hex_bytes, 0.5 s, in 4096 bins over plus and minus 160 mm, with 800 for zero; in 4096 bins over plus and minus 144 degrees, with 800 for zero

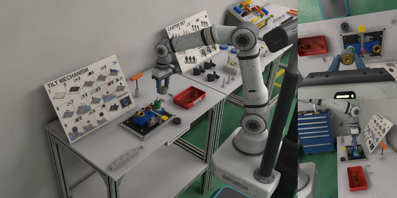R 68 917 1415, 0 100 0, -71 0 -71, 43. Camera 1081, 0 57 82, 100 0 0

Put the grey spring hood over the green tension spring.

7408B59FA8018017E4AED
